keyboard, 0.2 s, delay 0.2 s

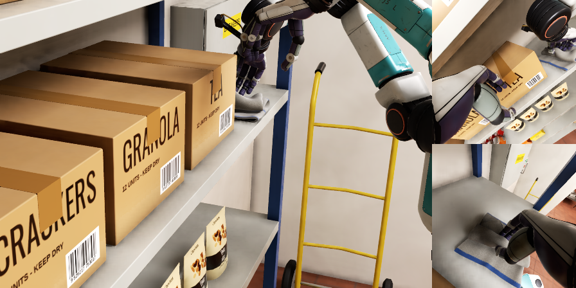R 47 425 1497, -35 93 -5, 19 12 97, 22, tips 15 29 122, 21 67 123, 4 66 123, -13 67 119, -27 68 108. L 109 278 1197, -14 99 6, 91 15 -40, 49, tips 15 -16 122, 21 -79 123, 4 -80 123, -12 -80 119, -28 -81 106. Camera 1804, 1 35 94, 100 -3 0

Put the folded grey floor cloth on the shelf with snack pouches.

R> d7 r10 w1 i5 l1 z9 thumb 0 -4 0 index 0 3 0 middle 0 4 0 ring 0 4 0 little 0 3 0 L> x1
